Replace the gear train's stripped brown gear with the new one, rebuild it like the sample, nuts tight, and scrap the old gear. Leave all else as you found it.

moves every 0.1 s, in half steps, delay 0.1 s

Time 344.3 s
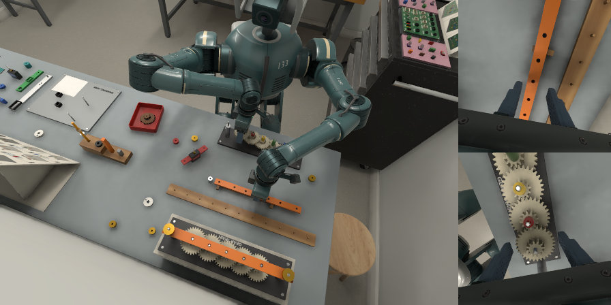C560 R522681378500600501467501406077e448611375 L534684319501600499468500405042e595625361

hold
L501524502
L502548503
L502552503
L501538502
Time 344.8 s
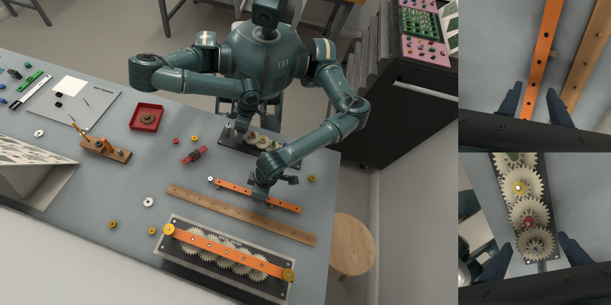C560 R522681378500600501467501406077e448611375 L535689320501600500468500405042e596628360

L500520500
L500508500
hold
L500500500500500500460
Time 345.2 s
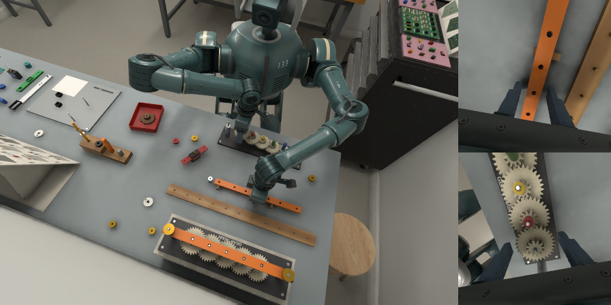C560 R522681378500600501467501406077e448611375 L535694320501600499468500405042e596630360

L500498500500500500460
L500500500500500500462
L500500500
hold
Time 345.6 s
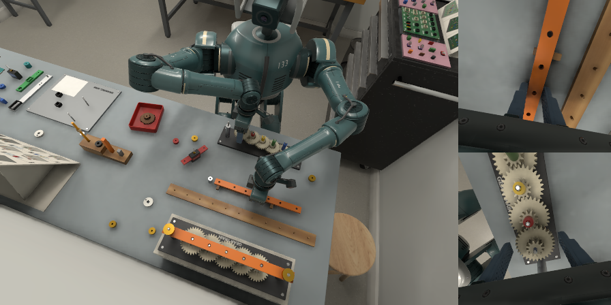C560 R522681378500600501467501406077e448611375 L535694320501600499468500405022e596630360

hold
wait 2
R499474498 L499470498
R497446499 L501436497
R488436501 L500410500
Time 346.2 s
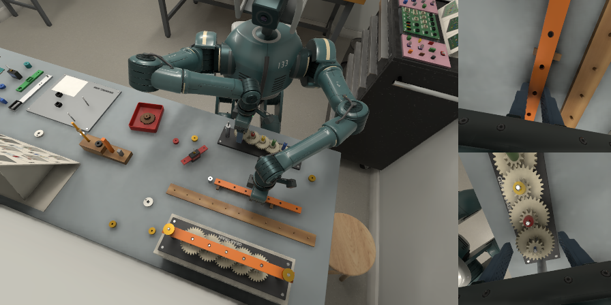C560 R522681378500600501467501406077e447610376 L535694320501600500468500405021e596629360

R472442502500500500467e469478533 L501402504e497448514
R442460503 L502406521
R412480505 L506420544
R395494505 L509452571
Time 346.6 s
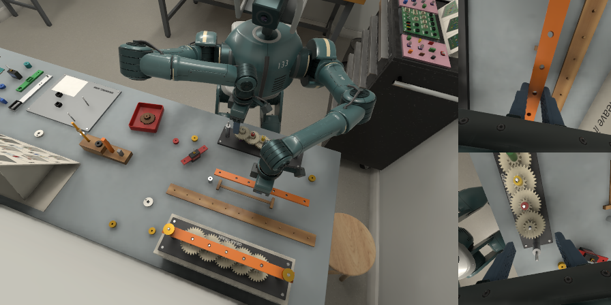C560 R517668378500600501467501406067e439607383 L535675320501600499468500405021e596619363

R390500504 L512478590
R387504503 L515492603
R390510501e422556588 L517498604
R403532499e441556580 L517500604
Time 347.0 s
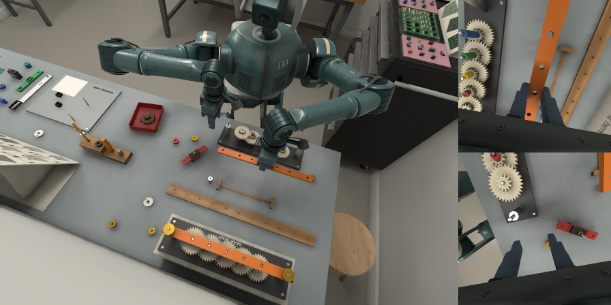C560 R492666379501600501467501406044e418618399 L537665339501600499468499405021e606612366

R422556499 L517502604e533476521
R453574498 L514502601
R480574499 L512504593
R496548498 L509516568
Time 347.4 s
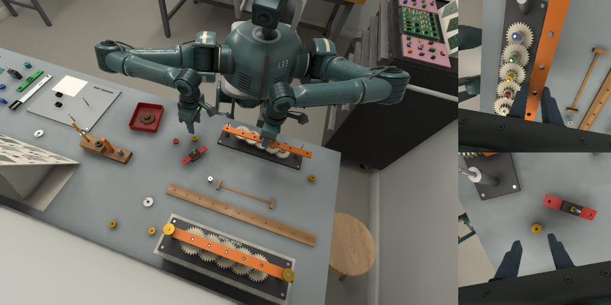C560 R475677378501600501467501406044e408630413 L541665361501600499468499405021e614607370

R500518500 L507524539
L503520515
L501508504
hold
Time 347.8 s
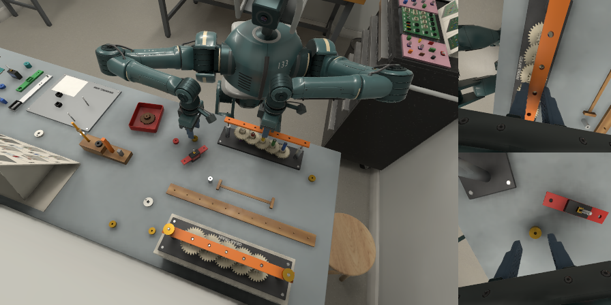C560 R475683378500600501467501406044e407632413 L542669371501600499468500405021e615607371

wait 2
L498502501
L495504503
L497508502
L498510501
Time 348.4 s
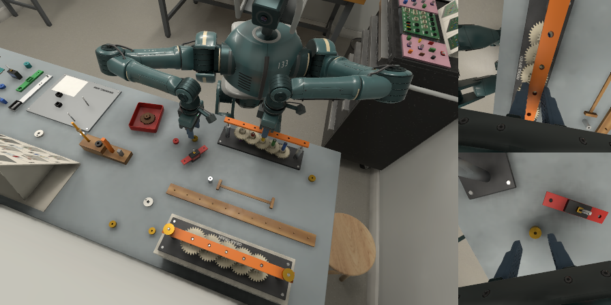C560 R475683378500600501467501406044e407632413 L542670372501600499468500405021e615607371

L501510502
L501510502
L500512500
L500512500
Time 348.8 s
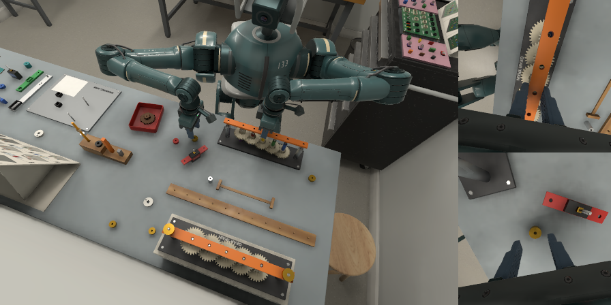C560 R475683378500600501467501406044e407632413 L542672372501600499468500405021e615608370

L498510501
L498510501
L500512500
L498512501
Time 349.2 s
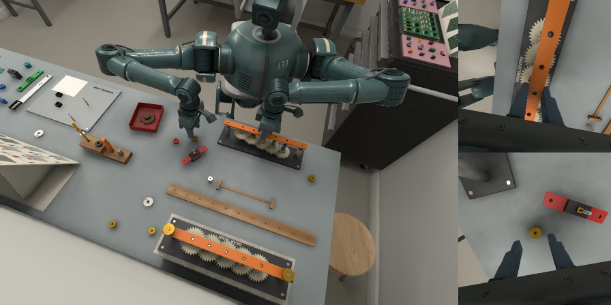C560 R475683378500600501467501406044e407632413 L542674372501600499468500405021e614609370

L498510501
L500500500
hold
hold
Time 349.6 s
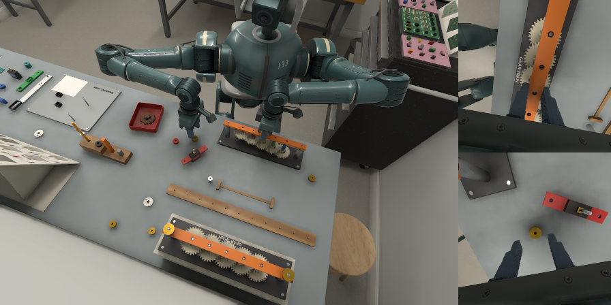C560 R475683379500600501467501406044e407632413 L542675372501600499468499405021e614610369

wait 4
L501502497
L501504497
L501510497
L500512500
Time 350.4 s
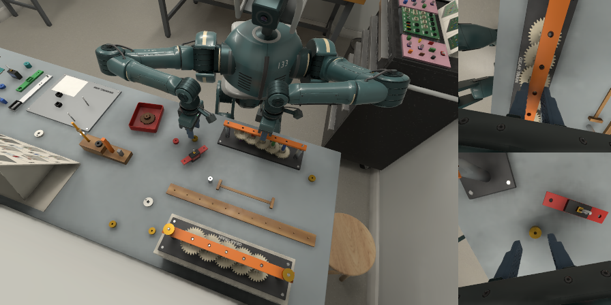C560 R475683378500600501467501406044e407632413 L542676372501600499468500405021e615610369

L499510503
L499506503
hold
hold
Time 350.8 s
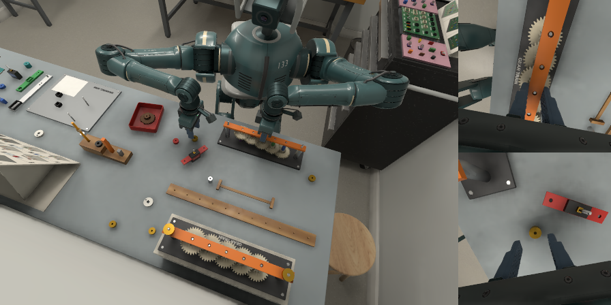C560 R475683378500600501467501406044e407632413 L542677372501600499468499405021e614611369

L500500500500500500500
hold
hold
hold
L500500500500500500521
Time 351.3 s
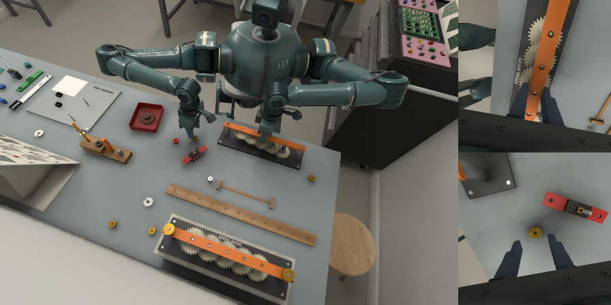C560 R475683378500600501467501406044e407632413 L542677372501600499468499405021e614611369

hold
hold
hold
hold
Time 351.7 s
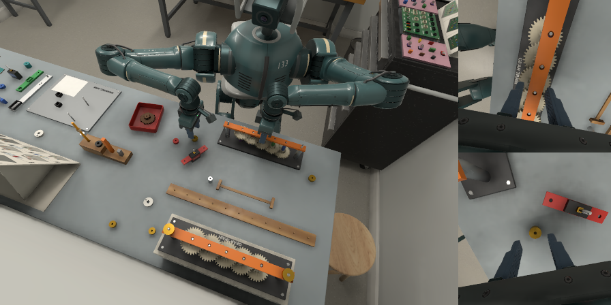C560 R475683378500600501467501406044e407632413 L542677372501600499468499405037e614611369

hold
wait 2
L501480497
L503458493500498500500
L514450486500494500500
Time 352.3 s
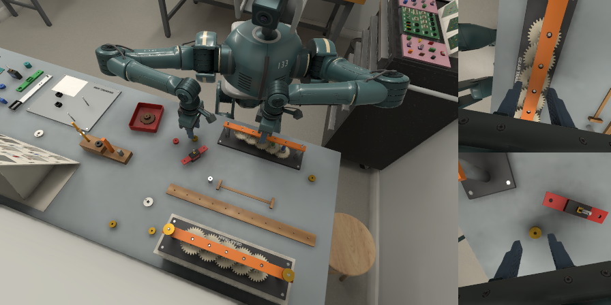C560 R475683378500600501467501406044e407632413 L542676372501600499468499405042e615610369

L532454476500490500505
L554472459500490500500
L574490446502490499497
L584498439502488499500
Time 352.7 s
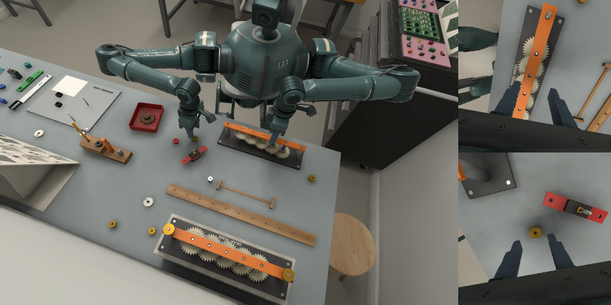C560 R475683378500600501467501406044e407632413 L550666365501600499474499403047e622609373

L587500440500488500500e567518528
L587498442499488498507e558516529
L584498442499488498500e552518528
L582504443500488500500e545522525
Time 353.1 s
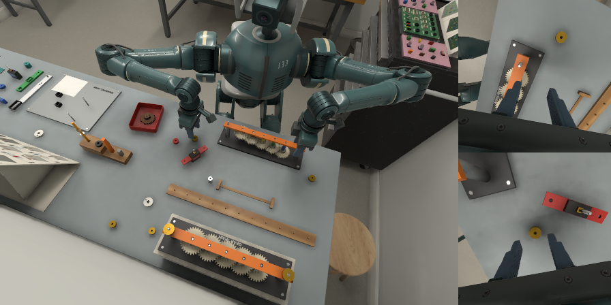C560 R475683378500600501467501406044e407632413 L569666352501600500483500401044e636613378

L582514443500488500500e542524523
L572536452499488498500e533526517
L555556463499486498500
L532568479499488498500
